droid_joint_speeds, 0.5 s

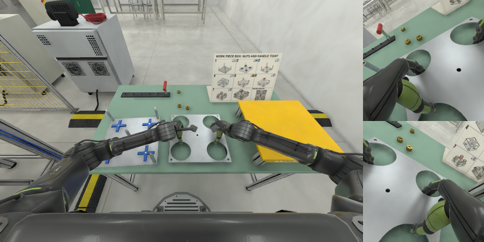R joints 44 56 -70 117 29 -58 72, 449 -180 21, 0 20 -98, 100 1 0, 78, tips 15 0 125, 24 93 126, 6 94 125, -10 40 66, -21 39 59. L joints 46 25 -73 109 18 -79 81, 449 2 22, -1 -20 -98, -100 0 1, 79, tips 15 0 125, 24 -93 126, 6 -95 126, -10 -40 66, -22 -39 59. Torso joints 428. Base. Head 0 52. Camera 98 -1 591, 62 0 -79, 0 -100 0

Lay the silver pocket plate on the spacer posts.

[0.00, 0.00, 0.00, 0.00, 0.00, 0.00, 0.00, 0.37, 0.000, 0.018, 0.001, 0.000, -0.010, 0.002, 0.000, -0.012, 0.000, 0.000, 0.000, -0.006, 0.002, 0.000, -0.006, 0.00, 0.00, 0.00, 0.00, 0.00, 0.00, 0.00, 0.37, 0.000, -0.021, 0.001, -0.002, 0.007, 0.001, 0.000, 0.013, -0.002, 0.000, 0.000, -0.006, 0.001, 0.000, -0.006, 0.000, 0.000, 0.000, 0.000, 0.00, 0.00]
